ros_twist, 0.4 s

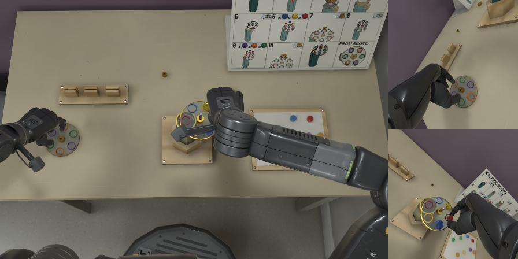R 459 10 201, 0 -1 -100, 94 34 -1, 4, tips 15 33 124, 16 60 125, 7 45 63, -10 43 56, -22 42 51. L 353 420 52, 0 1 -100, -94 33 0, 17, tips 14 -24 124, 15 -70 125, 7 -43 74, -10 -41 66, -22 -39 59. Base. Camera 139 -16 1091, 30 7 -95, 25 -97 1

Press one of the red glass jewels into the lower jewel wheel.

right_twist: {linear: {x: -0.001, y: -0.003, z: -0.002}, angular: {x: 0.00, y: 0.00, z: 0.00}}
right_gripper: {position: 0.000}
right_thumb: {thumb_x: 0.000, thumb_y: 0.000, thumb_z: 0.000}
right_index: {index_x: 0.000, index_y: 0.000, index_z: 0.000}
right_middle: {middle_x: 0.000, middle_y: 0.000, middle_z: 0.000}
right_ring: {ring_x: 0.000, ring_y: 0.000, ring_z: 0.000}
right_little: {little_x: 0.000, little_y: 0.000, little_z: 0.000}
left_twist: {linear: {x: 0.000, y: -0.001, z: 0.000}, angular: {x: 0.00, y: 0.00, z: 0.00}}
left_gripper: {position: 0.017}
left_thumb: {thumb_x: 0.000, thumb_y: 0.000, thumb_z: 0.000}
left_index: {index_x: 0.000, index_y: 0.000, index_z: 0.000}
left_middle: {middle_x: 0.000, middle_y: 0.000, middle_z: 0.000}
left_ring: {ring_x: 0.000, ring_y: 0.000, ring_z: 0.000}
left_little: {little_x: 0.000, little_y: 0.000, little_z: 0.000}
cmd_vel: {linear: {x: 0.000, y: 0.000}, angular: {z: 0.000}}
